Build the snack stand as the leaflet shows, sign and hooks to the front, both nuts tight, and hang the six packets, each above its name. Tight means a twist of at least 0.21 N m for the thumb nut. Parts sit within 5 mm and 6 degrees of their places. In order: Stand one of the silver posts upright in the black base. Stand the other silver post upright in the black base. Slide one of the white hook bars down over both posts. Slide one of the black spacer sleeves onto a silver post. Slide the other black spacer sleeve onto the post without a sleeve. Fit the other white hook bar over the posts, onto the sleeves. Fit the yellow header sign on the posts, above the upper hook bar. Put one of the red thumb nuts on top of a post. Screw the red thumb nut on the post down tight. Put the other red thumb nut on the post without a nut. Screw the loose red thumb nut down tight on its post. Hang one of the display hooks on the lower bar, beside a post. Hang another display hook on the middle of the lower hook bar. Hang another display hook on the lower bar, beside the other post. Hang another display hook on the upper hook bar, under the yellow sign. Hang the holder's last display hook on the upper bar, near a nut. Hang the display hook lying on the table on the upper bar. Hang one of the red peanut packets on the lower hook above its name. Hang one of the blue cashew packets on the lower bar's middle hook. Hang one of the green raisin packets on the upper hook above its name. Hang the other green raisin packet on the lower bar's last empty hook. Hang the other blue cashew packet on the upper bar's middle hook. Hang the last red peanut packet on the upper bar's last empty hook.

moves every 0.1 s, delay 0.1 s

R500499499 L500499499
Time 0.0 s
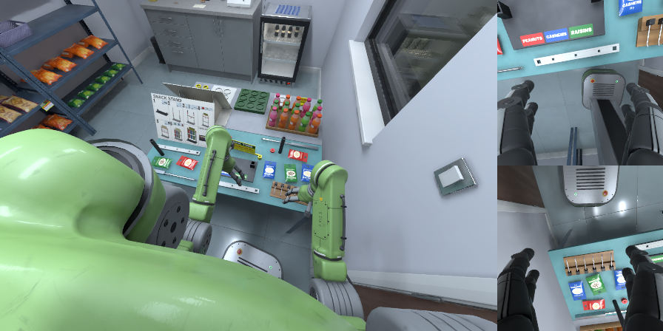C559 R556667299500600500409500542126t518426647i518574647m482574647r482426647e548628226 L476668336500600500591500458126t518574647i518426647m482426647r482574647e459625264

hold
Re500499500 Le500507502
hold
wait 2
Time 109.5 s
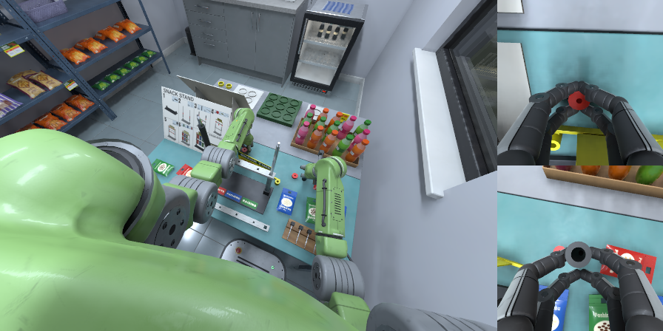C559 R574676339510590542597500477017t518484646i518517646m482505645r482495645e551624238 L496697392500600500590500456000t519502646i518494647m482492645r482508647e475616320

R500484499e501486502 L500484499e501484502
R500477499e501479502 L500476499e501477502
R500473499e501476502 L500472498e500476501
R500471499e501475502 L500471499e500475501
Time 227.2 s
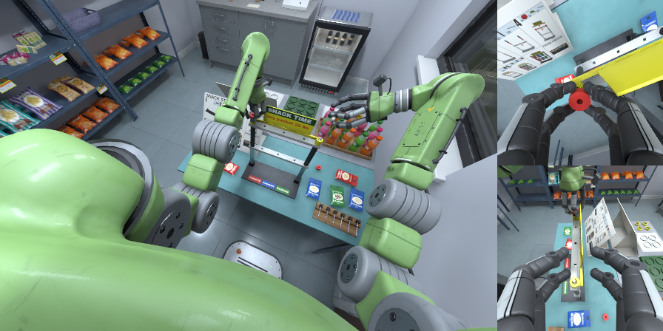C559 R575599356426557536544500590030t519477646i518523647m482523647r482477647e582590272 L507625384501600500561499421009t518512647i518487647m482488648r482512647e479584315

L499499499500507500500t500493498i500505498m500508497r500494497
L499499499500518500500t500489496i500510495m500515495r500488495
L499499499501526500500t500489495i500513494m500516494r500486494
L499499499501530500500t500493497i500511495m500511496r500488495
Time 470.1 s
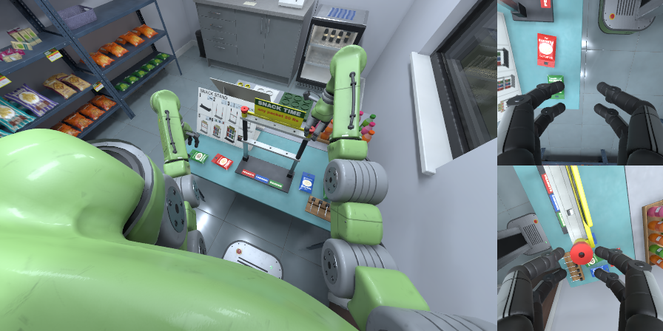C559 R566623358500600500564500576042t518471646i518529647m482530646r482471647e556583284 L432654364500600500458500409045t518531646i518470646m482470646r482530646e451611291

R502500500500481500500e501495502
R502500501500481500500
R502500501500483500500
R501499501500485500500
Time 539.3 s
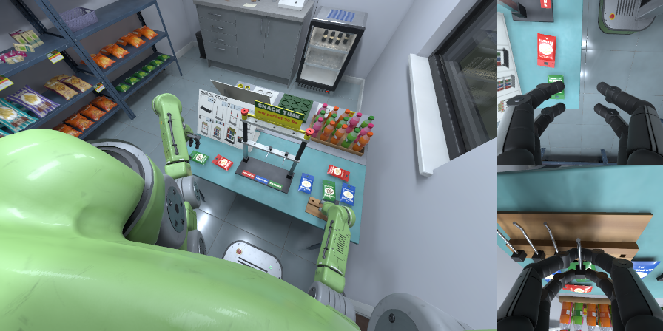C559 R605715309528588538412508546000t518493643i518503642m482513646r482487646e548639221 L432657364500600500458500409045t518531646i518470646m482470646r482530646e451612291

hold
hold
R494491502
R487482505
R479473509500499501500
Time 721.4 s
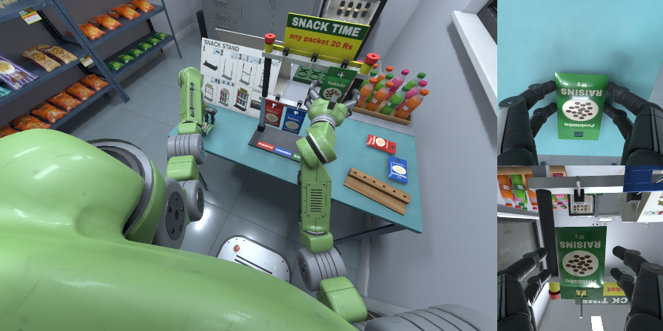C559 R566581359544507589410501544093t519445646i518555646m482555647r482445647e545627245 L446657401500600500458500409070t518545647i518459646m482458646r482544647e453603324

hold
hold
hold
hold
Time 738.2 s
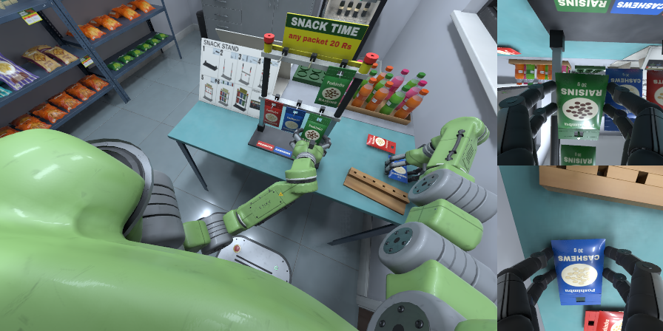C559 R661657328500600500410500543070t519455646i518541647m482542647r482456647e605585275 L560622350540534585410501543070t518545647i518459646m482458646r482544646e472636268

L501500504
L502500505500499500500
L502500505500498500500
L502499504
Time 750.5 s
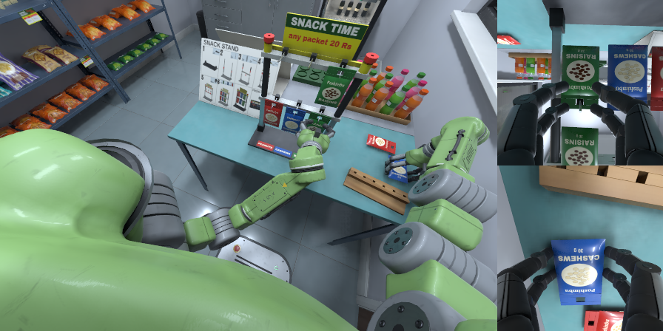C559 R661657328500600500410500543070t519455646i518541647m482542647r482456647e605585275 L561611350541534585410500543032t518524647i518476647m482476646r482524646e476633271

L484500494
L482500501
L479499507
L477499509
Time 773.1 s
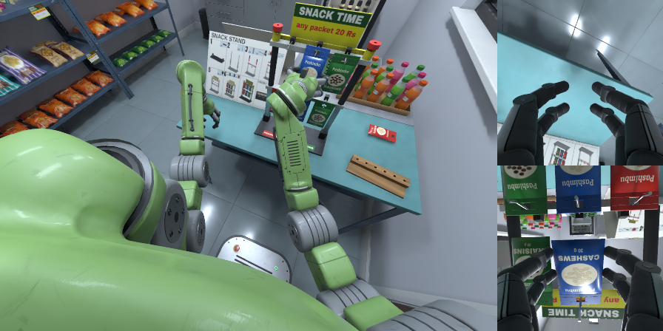C559 R552583381546528584412500548070t519455646i518541647m482542647r482456647e537608266 L457638388501599517400500506032t518524647i518476647m482476646r482524646e458607307

Rt500503500i500496500m500496500r500505500
Rt499500500i500499500m500499500r500500501
Rt500499500i500501500m500501500r500499500
Rt500498500i500502500m500502500r500499500
Rt500498500i500503500m500503500r500498500
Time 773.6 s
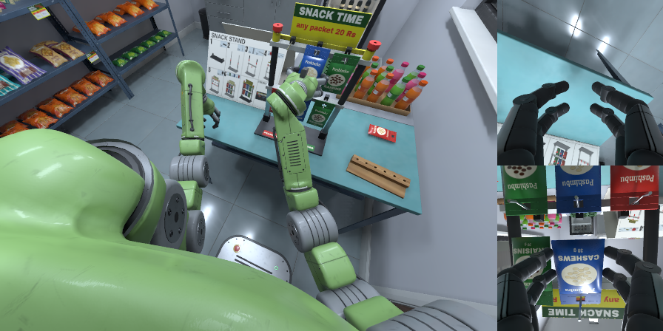C559 R552583381546528584412500548072t518454647i518542647m482542647r482454647e537608266 L457638388501599517400500506032t518524647i518476647m482476646r482524646e458607307

Rt500497500i500503500m500503500r500497500
Rt500496500i500507500m500507500r500496500
hold
hold
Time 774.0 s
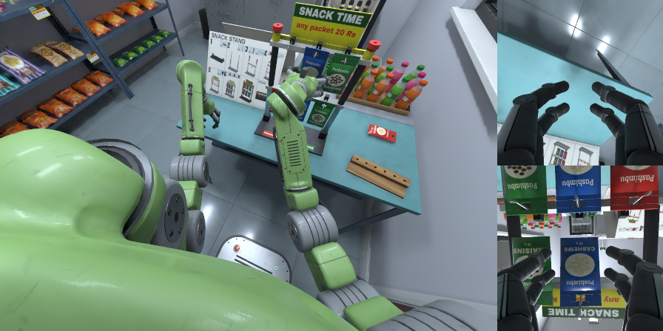C559 R552583381546528584412500548079t519451647i518546647m482546647r482452647e537608266 L457638388501599517400500506032t518524647i518476647m482476646r482524646e458607307

hold
hold
hold
hold
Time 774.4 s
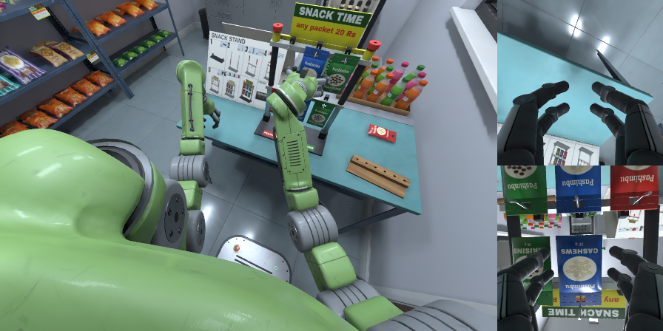C559 R552583381546528584412500548085t519449647i518550647m482550647r482450647e537608266 L457638388501599517400500506032t518524647i518476647m482476646r482524646e458607307

hold
hold
hold
hold
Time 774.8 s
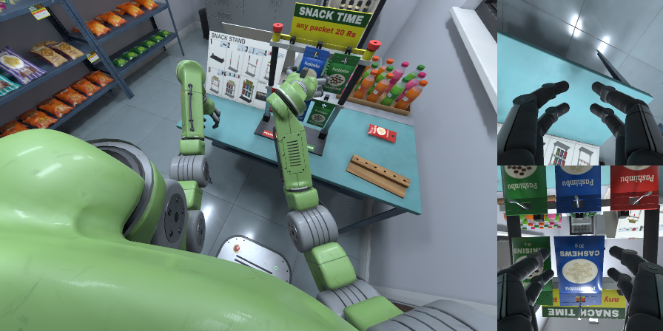C559 R552583381546528584412500548085t519449647i518550647m482550647r482450647e537608266 L457638388501599517400500506032t518524647i518476647m482476646r482524646e458607307

hold
hold
hold
hold
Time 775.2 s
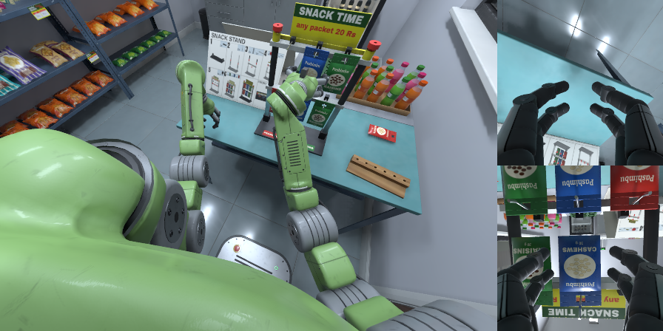C559 R552583381546528584412500548085t519449647i518550647m482550647r482450647e537608266 L457638388501599517400500506032t518524647i518476647m482476646r482524646e458607307

hold
hold
hold
hold
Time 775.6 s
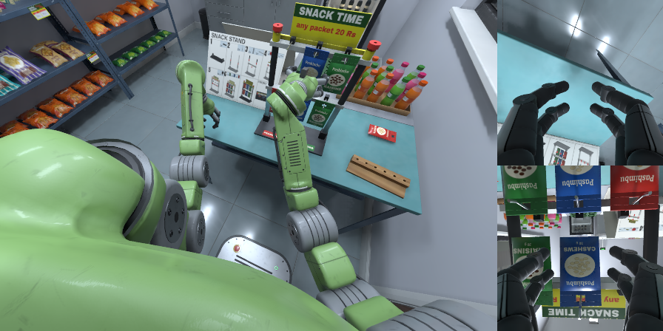C559 R552583381546528584412500548085t519449647i518550647m482550647r482450647e537608266 L457638388501599517400500506032t518524647i518476647m482476646r482524646e458607307

hold
hold
R498499489
R497500479
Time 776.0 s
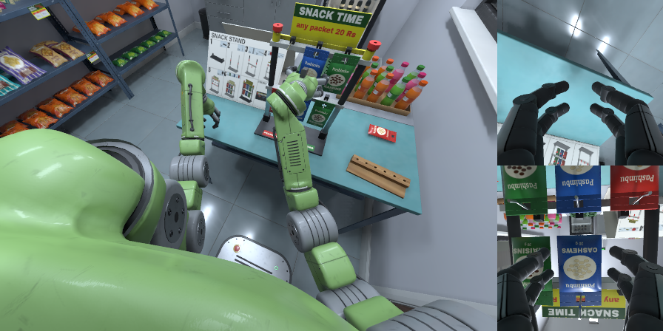C559 R552583381546528584412500548085t519449647i518550647m482550647r482450647e537608266 L457638388501599517400500506032t518524647i518476647m482476646r482524646e458607307

R499502471498501501500
R505504469496502503500
R518508472493504504500
R530511476491505506500
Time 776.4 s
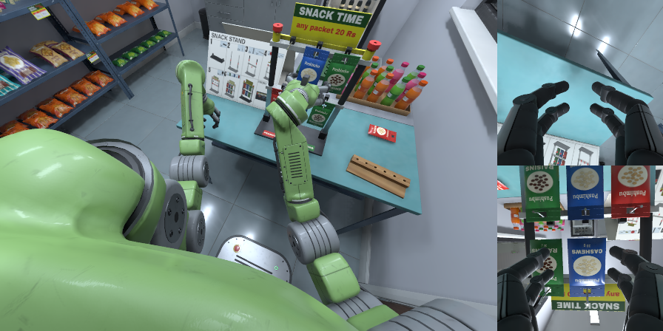C559 R551584371546531583413500549085t519449647i518550647m482550647r482450647e538611259 L457638388501599517400501506032t518524647i518476647m482476646r482524646e458607307

R538512479489506507500
R540511480489506507500
R540511480489506507500
R538511480489506507500
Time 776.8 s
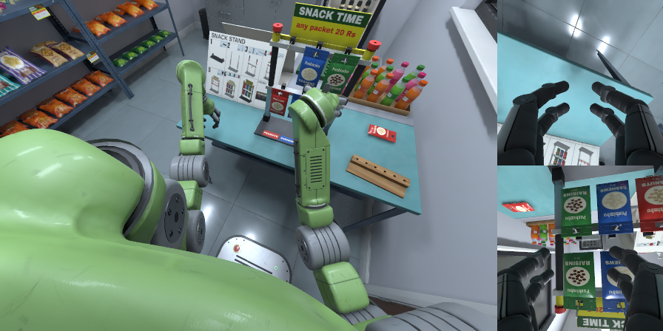C559 R565589362549546574417499555085t519449647i518550647m482550647r482450647e543610256 L457638389501599516400500506032t518524647i518476647m482476646r482524646e458607307

R537512480489506507500
R537514481489506507500
R536516484490508507500
R534517487491509508500
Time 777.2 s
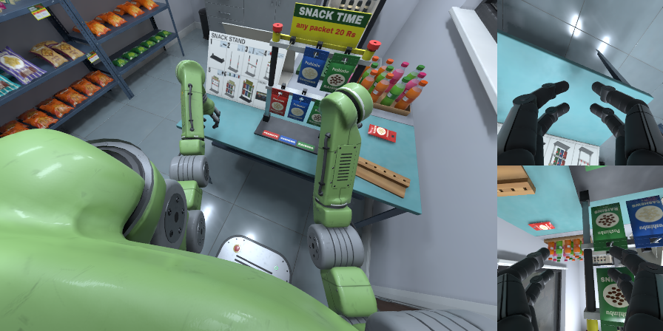C559 R581595353548562562421499562085t519449647i518550647m482550647r482450647e549607255 L457638389501599517400501506032t518524647i518476647m482476646r482524646e458607307

R531517491493511509500
R530516495494513509500
R528516498494514509500
R527517498494514509500
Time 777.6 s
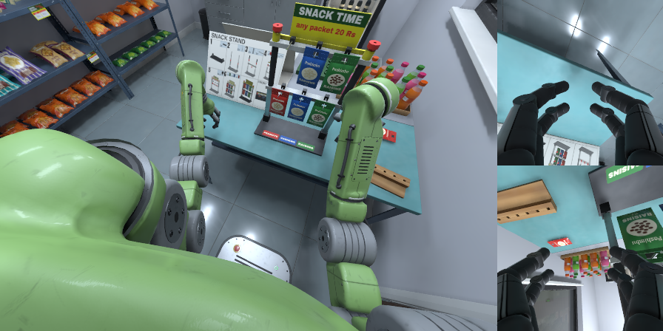C559 R594603349548574547432497574085t519449647i518550647m482550647r482450647e554604258 L457638389501599517400500506032t518524647i518476647m482476646r482524646e457607307

R526517498494513509500
R527518497495513509500
R527518497495514509500
R526518497495514509500
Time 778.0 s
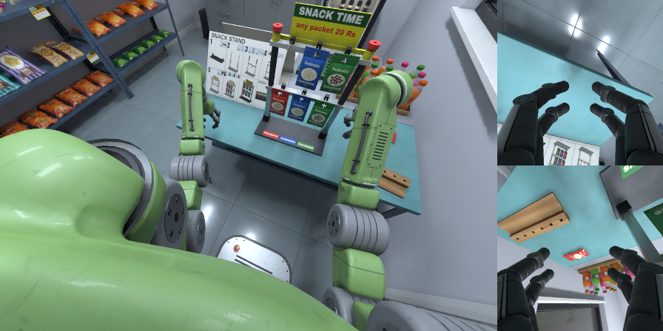C559 R605611348545583531449496586085t519449647i518550647m482550647r482450647e560599263 L457638388501599517400500506032t518524647i518476647m482476646r482524646e457607307

R525518497494513509500
R525518498495513509500
R525517498495514509500
R524517498496514509500
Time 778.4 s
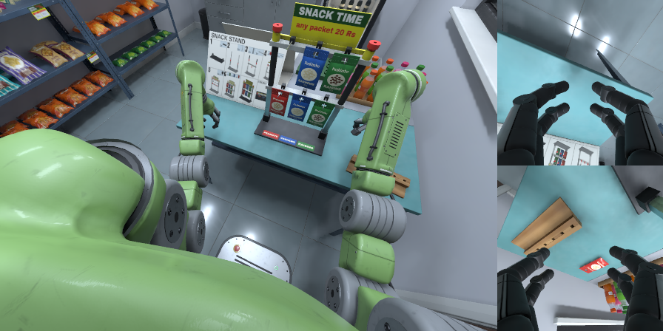C559 R616620346538591516468497595085t519449647i518550647m482550647r482450647e567593269 L457638388501599517400500506032t518524647i518476647m482476646r482524646e457607307

R521515499497514508500
R517513500499514508500
R513510501500515508500
R511509500501515507500e515492511
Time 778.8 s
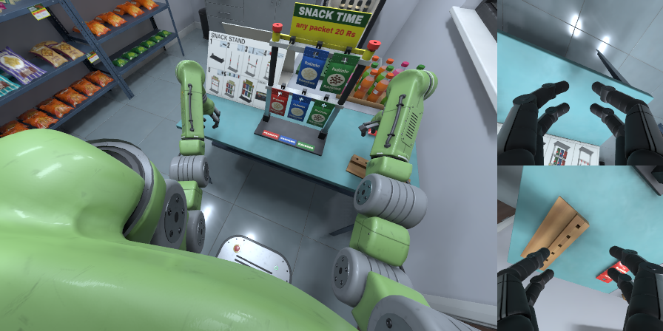C559 R624627346528596504489499599085t519449647i518550647m482550647r482450647e574586275 L457638388501599517400500506032t518524647i518476647m482476646r482524646e457607306

R511508501501515507500e515494510
R510508501502516507500e515497510 Le500499502
R510508502502516507500e515497510 Le500497501
R509510502502515507500e515498510 Le500497501
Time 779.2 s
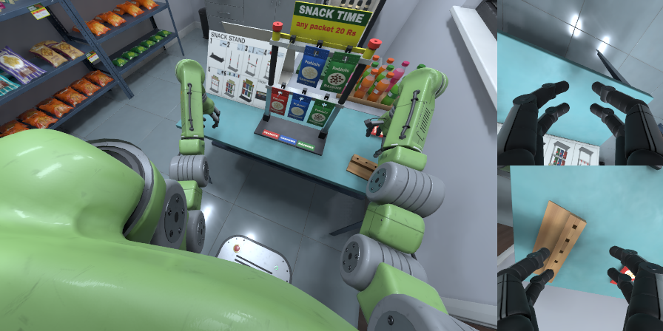C559 R629630346518598500512498599085t519449647i518550647m482550647r482450647e581582279 L457637388501599517400500506032t518524647i518476647m482476646r482524646e457606307

R509509502502515507500
R509508500502515507500
R508507500501514507500
R507507500501512506500
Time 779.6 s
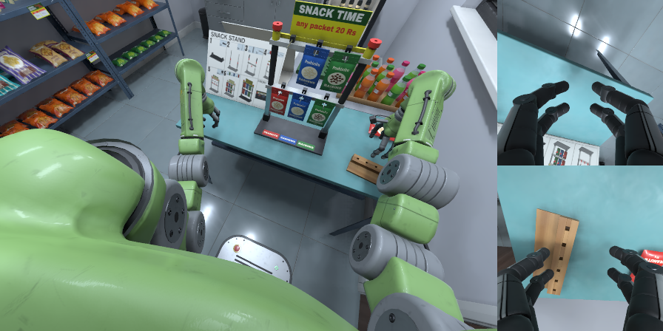C559 R632634347507600499534498594085t519449647i518550647m482550647r482450647e587579282 L456637388501599517400500505032t518524647i518476647m482476646r482524646e457606306

R505505500501509504500
R504503499501506503500
R502501499501503501500
R500500499501501500500
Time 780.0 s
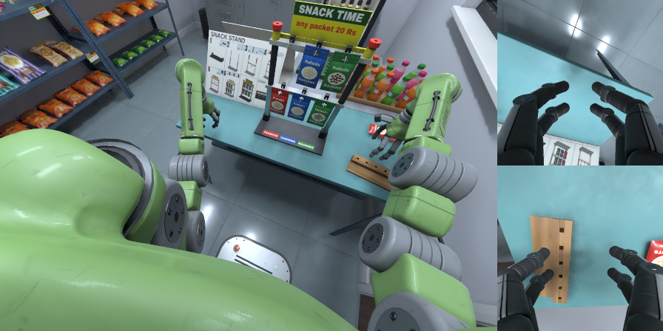C559 R635637348500600499547501588085t519449647i518550647m482550647r482450647e591575284 L456637388501599517400500505032t518524647i518476647m482476646r482524646e457606306

hold
hold
hold
hold
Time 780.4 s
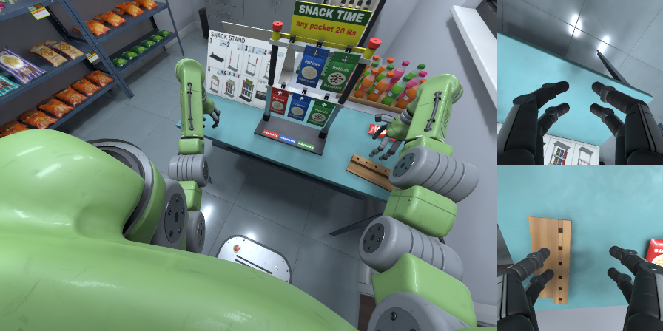C559 R635637348500600500548500588085t519449647i518550647m482550647r482450647e591576284 L456637388501599517400500505032t518524647i518476647m482476646r482524646e457606306

hold
R498499499
hold
hold
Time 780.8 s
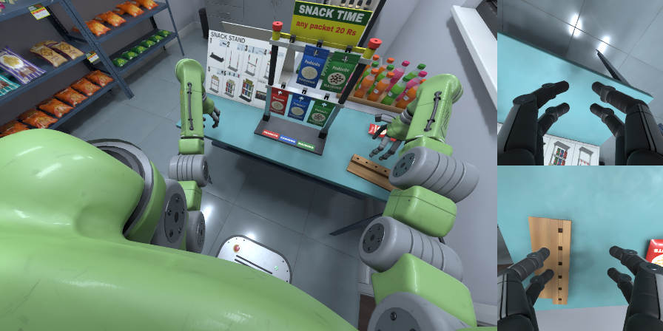C559 R635637348500600500548500588085t519449647i518550647m482550647r482450647e591576284 L456637388501599517400500505032t518524647i518476647m482476646r482524646e457606306

hold
B502500500
B509498500
B519496500
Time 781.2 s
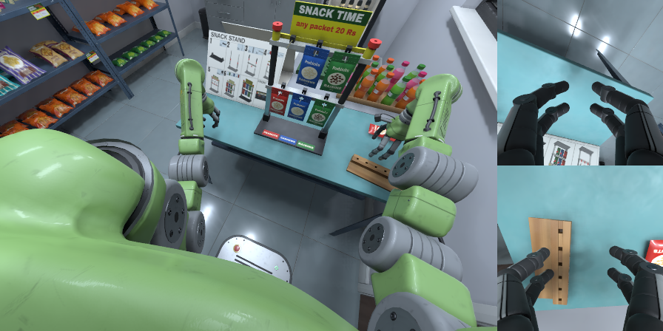C559 R635637348500600500548500588085t519449647i518550647m482550647r482450647e591576284 L457637388501599517400500505032t518524647i518476647m482476646r482524646e457606306

B529494500
R502503501 B537493500
B544492499
B549491499
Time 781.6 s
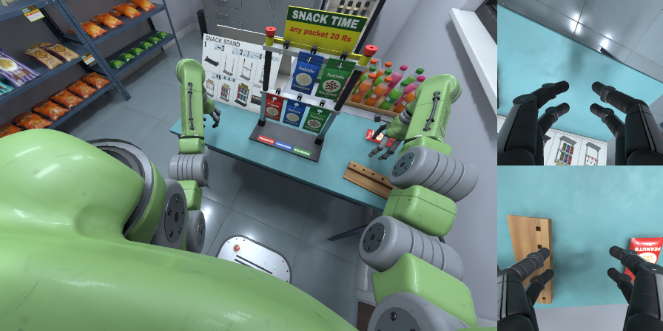C559 R635637348500600500548500588085t519449647i518550647m482550647r482450647e590576282 L457637389501599517400500506032t518524647i518476647m482476646r482524646e456606305

B551490500
B550490500
B548491499
B544492499
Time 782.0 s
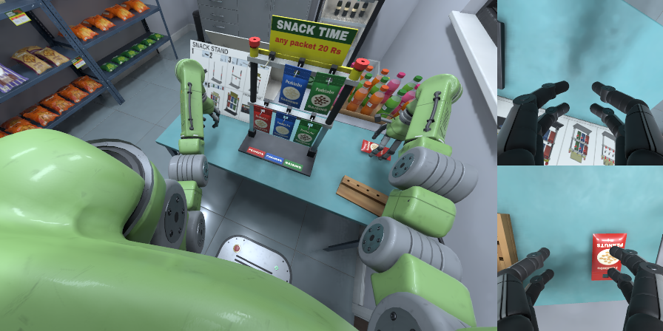C559 R635637348500600500548500588085t519449647i518550647m482550647r482450647e589576281 L456637388501599516400500506032t518524647i518476647m482476646r482524646e455606304

B539493500
B531494500
B521496500
B511498500
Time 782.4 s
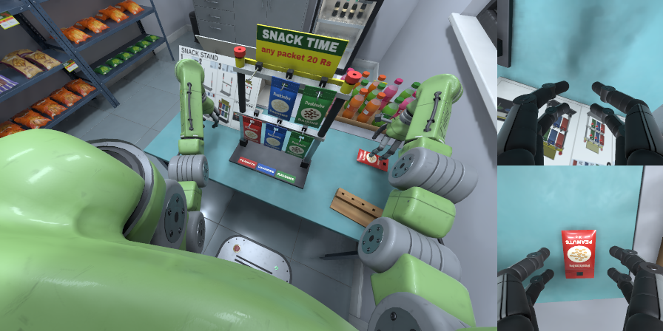C560 R634637347500600500548500588085t519449647i518550647m482550647r482450647e589576281 L456637388501599516400500506032t518524647i518476647m482476646r482524646e456606304

hold
hold
hold
hold
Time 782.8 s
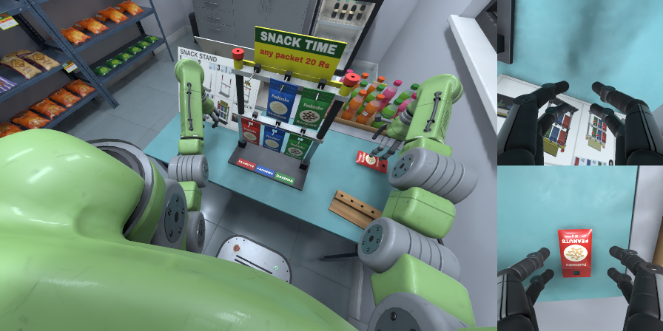C559 R635637348500600500548500588085t519449647i518550647m482550647r482450647e591576284 L456636388501599517400500505032t518524647i518476647m482476646r482524646e457606306

hold
hold
hold
hold
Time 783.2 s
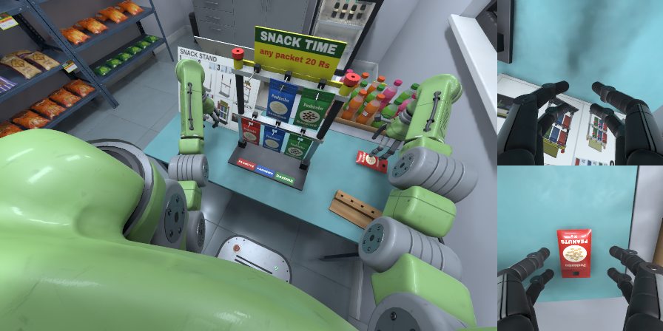C559 R635637348500600500548500588085t519449647i518550647m482550647r482450647e591576283 L456637388501599516400500506032t518524647i518476647m482476646r482524646e457606306

hold
hold
R499503498t500498500i500503500m500502500r500497500
R498507497t500495500i500506500m500506500r500494500
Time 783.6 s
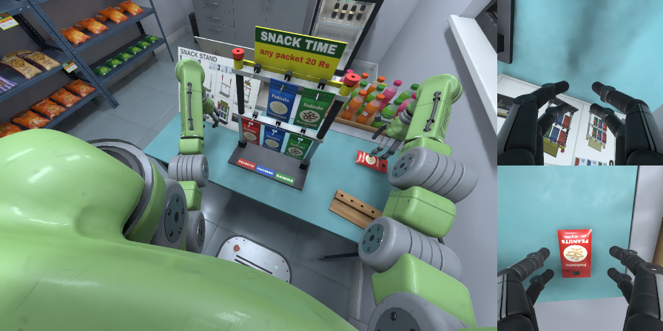C559 R635637348500600500548500588085t519449647i518550647m482550647r482450647e591576284 L456637388501599517400500505032t518524647i518476647m482476646r482524646e457606306

R496512495
R496515494
R496517494
R496515495500501500500
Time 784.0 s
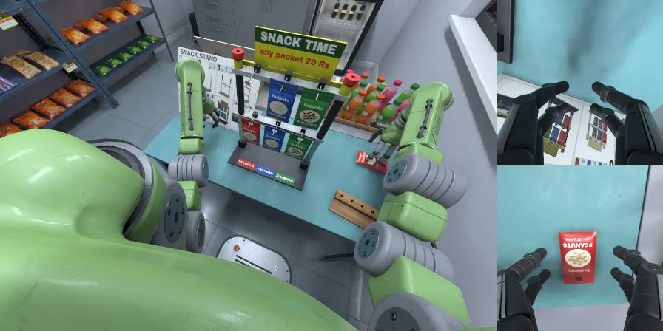C559 R633643346500600500548500588095t519444647i518556647m482556647r482445647e590580282 L456637388501599517400500506032t518524647i518476647m482476646r482524646e457606306

R497514496
R498511497
R499509497
R499506498
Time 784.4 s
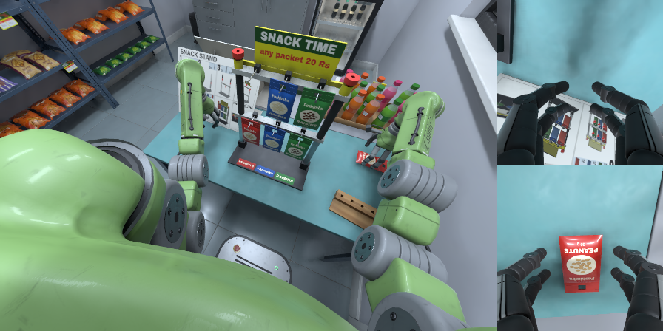C559 R632649345500600500549500587095t519444647i518556647m482556647r482444647e589584281 L456637388501599517400500505032t518524647i518476647m482476646r482524646e457606306

hold
hold
hold
R500501498
R501503498
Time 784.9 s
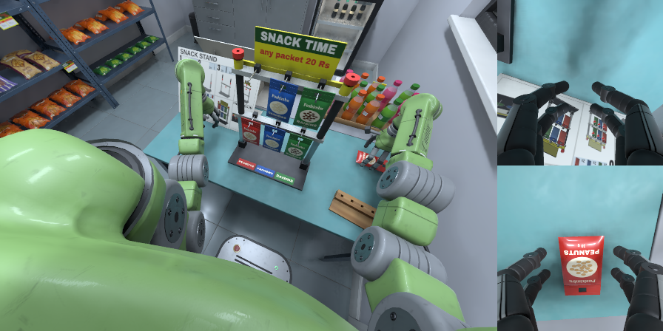C559 R632650345500600500549500587095t519444647i518556647m482556647r482444647e589585281 L456637388501599517400500505032t518524647i518476647m482476646r482524646e457606306

R501504499
R501504499e502505502
R500504498e502507502 Le500500502
R500505498e502507501 Le500498501
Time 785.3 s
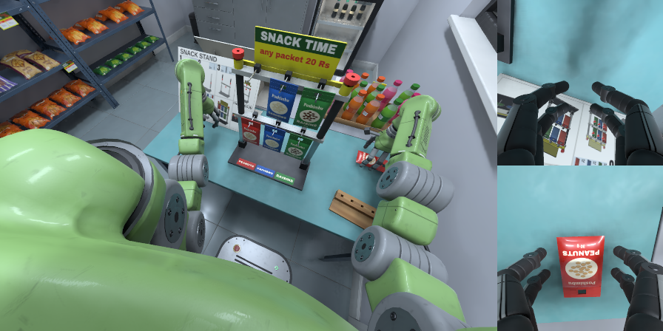C559 R633651345500600500549500587095t519444647i518556647m482556647r482444647e589586281 L457636388501599517400500506032t518524647i518476647m482476646r482524646e457605306

R500504499
R500505499
R500505499
R500503499
